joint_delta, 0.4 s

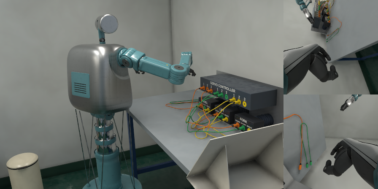R joints 33 69 -20 111 75 -50 -56, 542 -367 226, 62 -24 -75, 37 93 0, 12, tips 18 28 107, 17 66 108, 7 43 75. L joints 59 36 -43 91 74 -66 -64, 593 157 186, 50 0 -87, -1 100 0, 12, tips 18 -28 106, 17 -66 108, 7 -44 74. Torso joints 319. Base. Camera -1160 -1411 653, 72 65 -26, 65 -75 -7

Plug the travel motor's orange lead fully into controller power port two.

R629340420311339432594501t500500500i500500500m500500500 L500500500500501500500501t500500500i500499500m500500500 B500500500
